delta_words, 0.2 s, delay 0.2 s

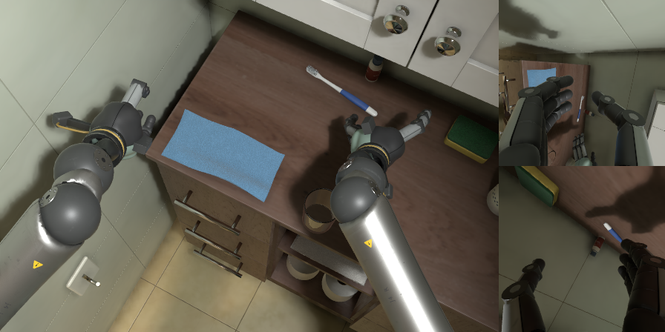R 265 995 489, 39 58 72, -85 53 3, 116, tips 0 -68 145, 23 65 147, 0 66 147, -23 66 147. L -182 870 461, 15 63 76, 30 -76 57, 28, tips 0 24 145, 23 -22 147, 0 -22 146, -23 -22 146. Camera 1142, 0 93 37, 100 0 0

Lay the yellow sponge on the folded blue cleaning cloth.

R right 83 down 24 away 13 tipaway 5 cw 11 tipleft 11 open 1t500499500i500500500m500499500r500500500 L right 1 down 1 away 1 tipaway 0t500500500i500500500m500500500r500500500
